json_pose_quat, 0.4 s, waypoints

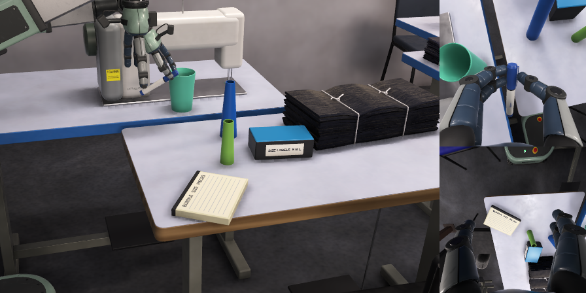R 528 -182 322, 0 0 -100, 0 100 0, 126, tips 0 -75 146, 12 74 147, -12 74 147. L 688 205 175, 49 -9 -87, -27 -96 -5, 16, tips 0 16 144, 12 -17 146, -12 -17 146. Camera 331 -1423 744, 28 85 -44, 96 -29 3
{"right": {"position": [0.528, -0.182, 0.322], "rotation": [0.000, 0.000, -1.000, 0.000], "gripper": 0.126, "thumb": [0.000, -0.075, 0.146], "index": [0.012, 0.074, 0.147], "middle": [-0.012, 0.074, 0.147]}, "left": {"position": [0.688, 0.205, 0.175], "rotation": [0.010, 0.956, -0.138, 0.259], "gripper": 0.016, "thumb": [0.000, 0.016, 0.144], "index": [0.012, -0.017, 0.146], "middle": [-0.012, -0.017, 0.146]}}

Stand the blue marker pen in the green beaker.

{"left": {"position": [0.744, 0.291, 0.260], "rotation": [0.008, 0.872, -0.042, 0.488], "gripper": 0.001, "thumb": [0.000, 0.010, 0.142], "index": [0.012, -0.013, 0.145], "middle": [-0.012, -0.012, 0.144]}}
